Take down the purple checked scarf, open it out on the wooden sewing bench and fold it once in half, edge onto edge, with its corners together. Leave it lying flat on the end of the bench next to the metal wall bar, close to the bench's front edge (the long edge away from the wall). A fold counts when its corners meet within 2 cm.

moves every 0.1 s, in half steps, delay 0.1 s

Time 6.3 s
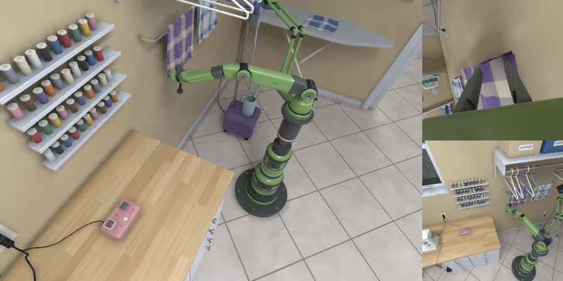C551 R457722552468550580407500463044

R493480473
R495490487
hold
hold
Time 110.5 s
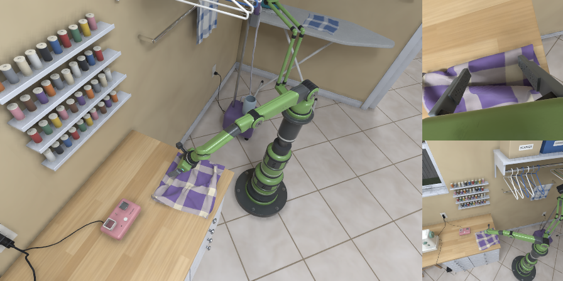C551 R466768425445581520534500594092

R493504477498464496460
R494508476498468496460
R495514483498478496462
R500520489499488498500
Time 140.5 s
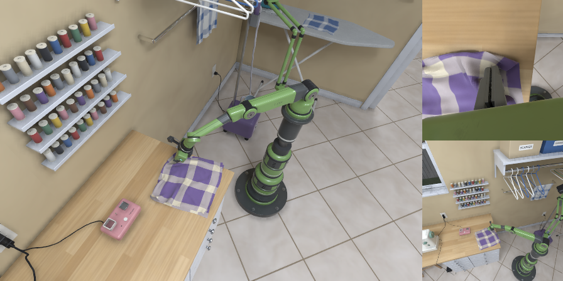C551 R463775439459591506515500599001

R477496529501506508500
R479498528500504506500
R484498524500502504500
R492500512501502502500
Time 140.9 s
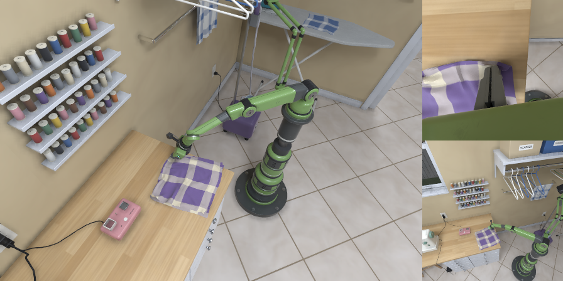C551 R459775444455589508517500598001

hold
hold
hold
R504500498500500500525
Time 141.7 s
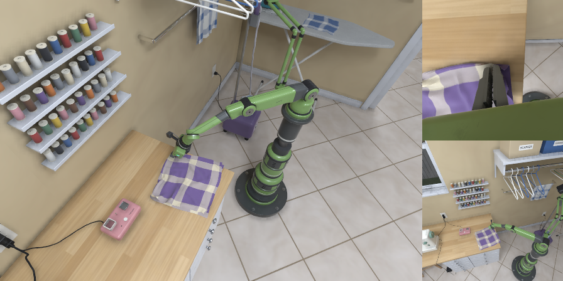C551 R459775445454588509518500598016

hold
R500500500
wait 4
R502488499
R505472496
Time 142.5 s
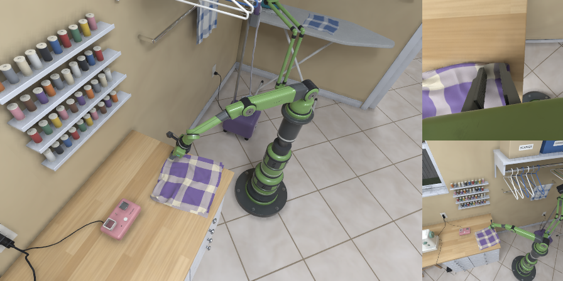C551 R459775445454589509518500598026

R510452483500498500500
R521444467499494498500
R535450444500486496500
R549462425500478494500
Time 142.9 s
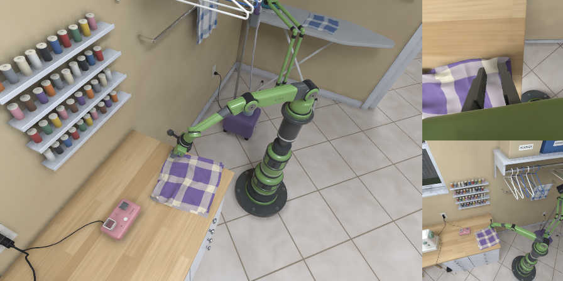C551 R462765440455589507515500599026

R561476407501474491500
R564482400501472491500
R565488395501470491500
R565492395499470492500
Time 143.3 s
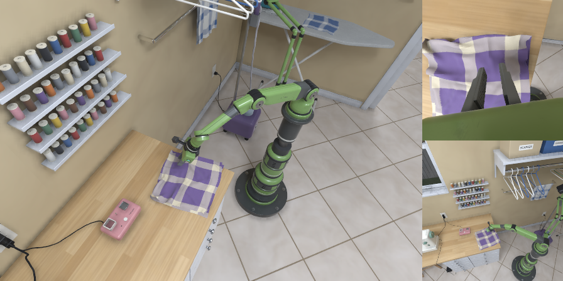C551 R474760421459591500497499600026

R565500395500470494500
R565506395499470498500
R564512393500470500500
R562516394498470501500
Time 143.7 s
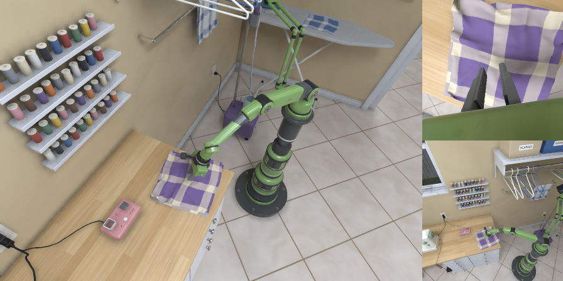C551 R487760400463592491476499597026

R560516399498472501500
R554514410498474501500
R541512431498480501500
R526508454498486501500
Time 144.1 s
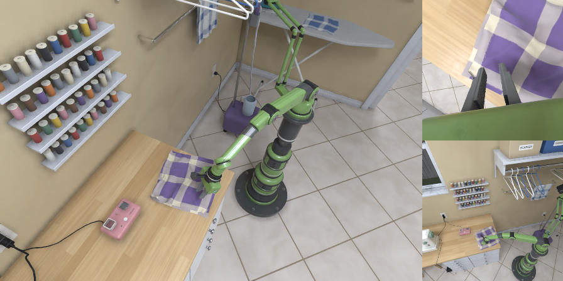C551 R499763380464592484458500591026

R512504478
hold
R500500500
hold
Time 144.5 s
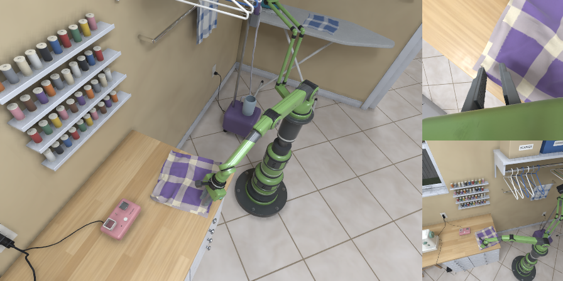C551 R502764376465592482454500589026

hold
R494514500497500508500
R488530498495500513500
R490544496493500514500
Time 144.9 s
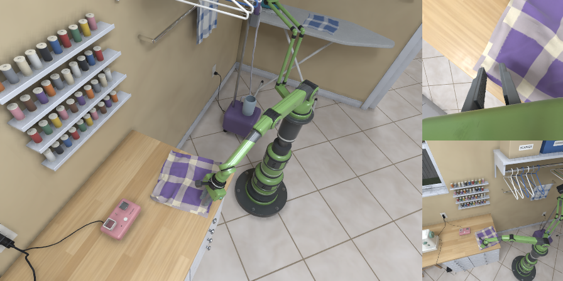C551 R501766376462590480454500589026

R493546494494500511500
R500534489
R506520484
R508508482
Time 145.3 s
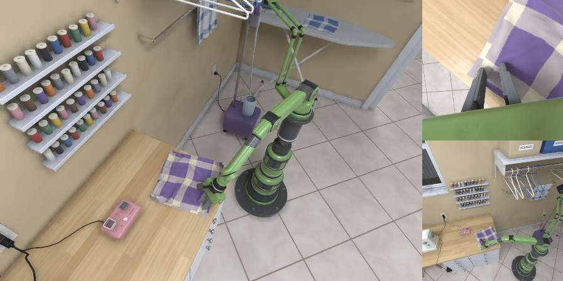C551 R500774374456587478454500589026

R507506486
R503504492
hold
R500504500
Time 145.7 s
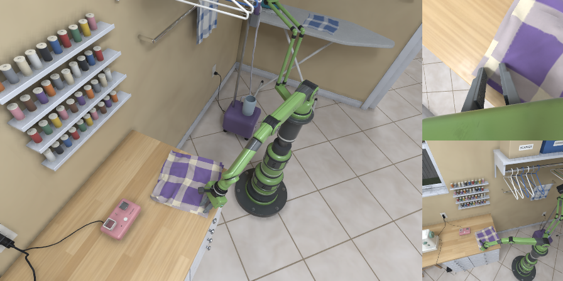C551 R501775372456587477454500589026

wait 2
R500502500500500500490
R500504500500500500490
R500504500500500500490
R500502500500500500494
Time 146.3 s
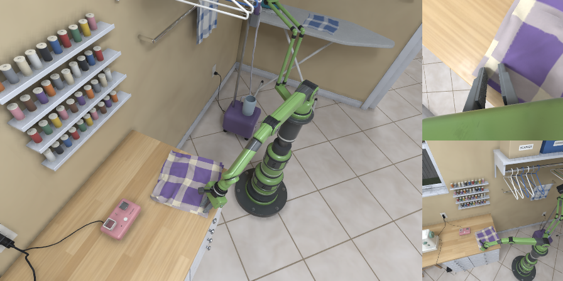C551 R501775372456587477454500589016

hold
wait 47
R500500500500500500514
hold
hold
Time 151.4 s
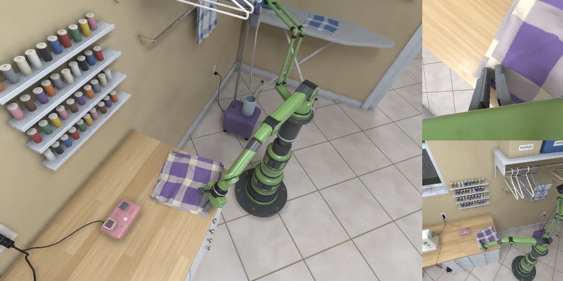C551 R501775372456587477454500589012

hold
hold
hold
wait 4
R501496502
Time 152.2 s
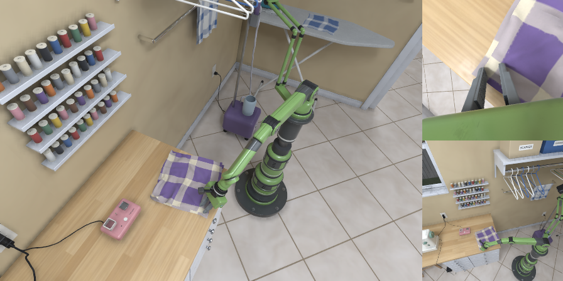C551 R501775372456587477454500589026

R500488504
R494486511
R487488521
R484492524
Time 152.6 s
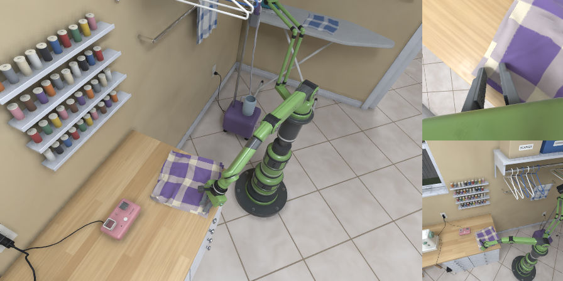C551 R500772374456587477454500589026

R485496521
R492498512
hold
hold
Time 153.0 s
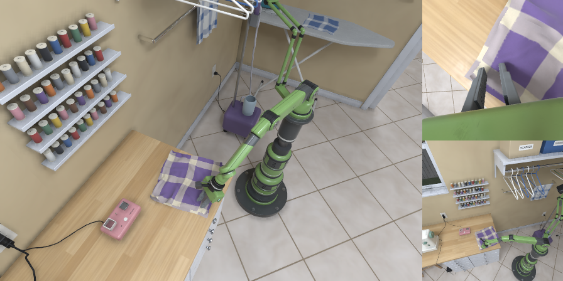C551 R498772377456587477454500589026

hold
R500508500
R500516500
R500518500
R500510500
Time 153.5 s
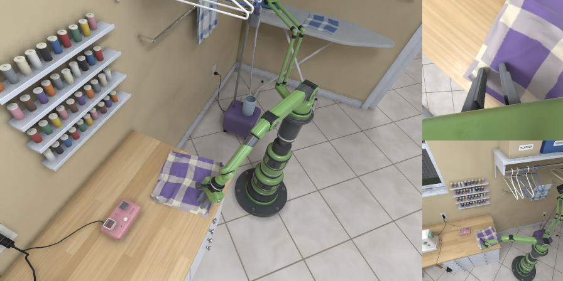C551 R498774377456587477454500589026

R500504500
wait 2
R500502500500500500490
R498502501500500500490
R498502501500500500490
hold
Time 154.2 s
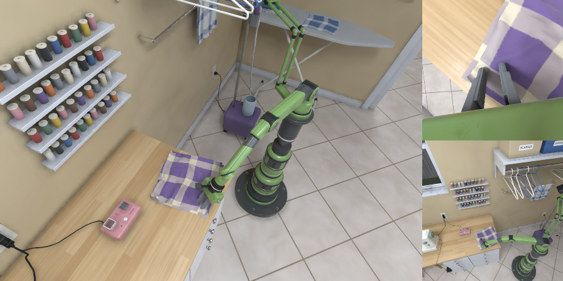C551 R498775377456587477454500589024

R499502498500500500493
hold
hold
hold
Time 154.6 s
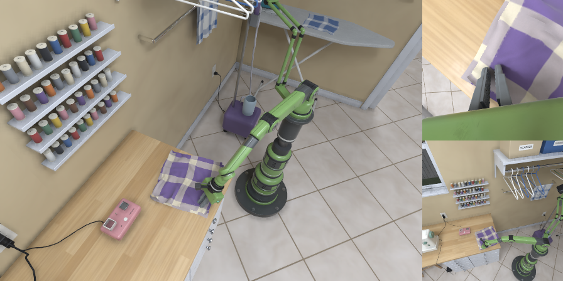C551 R498775377456587477454500589012

hold
R500482506500500500540
R498466512500500500540
R495470515500498500540
R497488514500496500540
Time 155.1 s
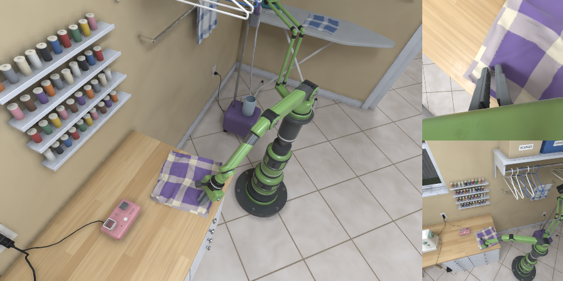C551 R497771379456587477453500588019

R500502506500498500540
R505510496500498500540
R508510488500500500540
R510506487500500500532
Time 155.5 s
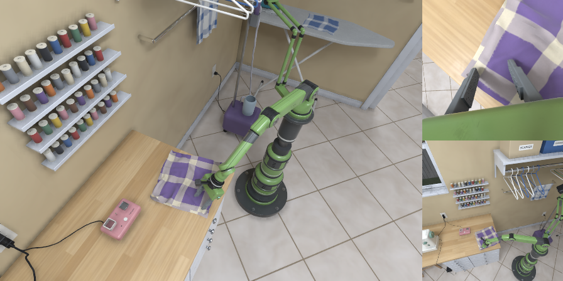C551 R498772379457587476452500588075

R507504491
R503506497
hold
R500504500
hold
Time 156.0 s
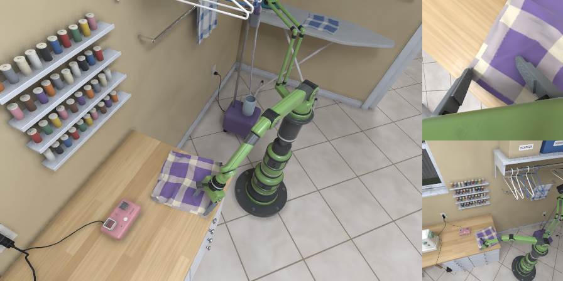C551 R499772377457587476452500588092

hold
R499504498
R496504495499502503500
R493504488498506505500
R489504483497506508500
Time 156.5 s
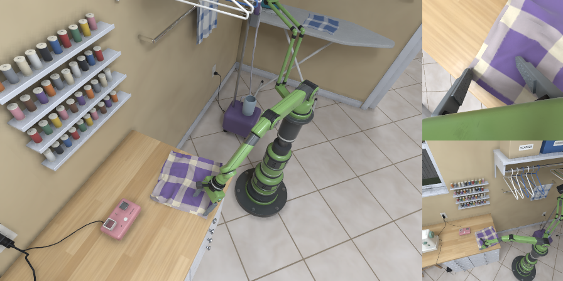C551 R498772376455586476454500589092

R486504478495508509500
R484504476496510510500
R484504476496510510500
R487504479496508510500
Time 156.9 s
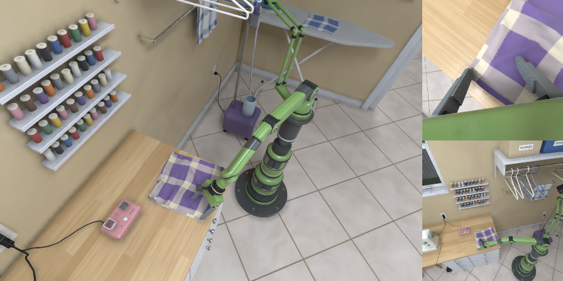C551 R495772371448582476459500591092

R490504487
R494504492500504504500
R498504496499502503500
R499504498
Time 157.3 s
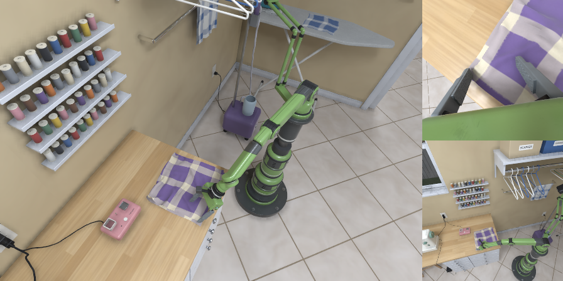C551 R493772369444579477462500592092

hold
hold
hold
R501496502
R502488506501500497500
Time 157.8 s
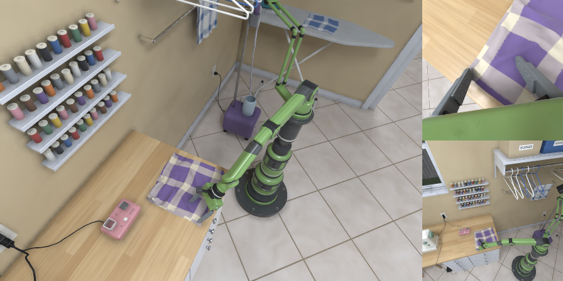C551 R493772369444579476462500592092

R505476517503500492500
R509470531507500486500
R510472535508500484500
R509480531506500484500
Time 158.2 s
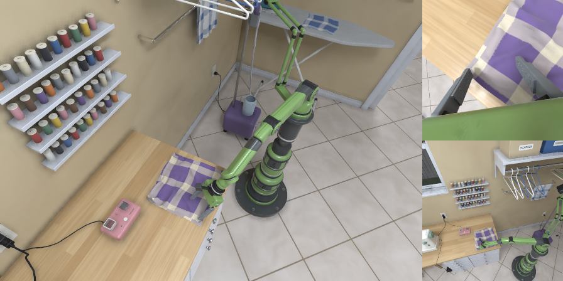C551 R494767373449583479462500592092

R506490519
R501496508500500496500
hold
hold
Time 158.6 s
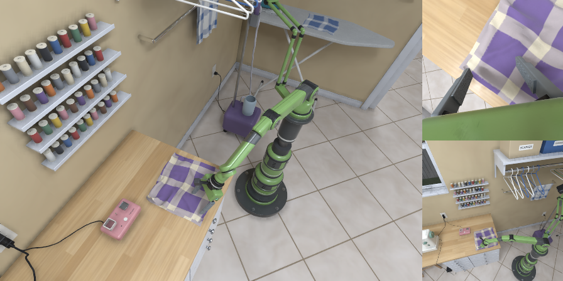C551 R495765377454587480462500592092

hold
R498502494499498503460
R495504489498496505460
R493508483498496510460
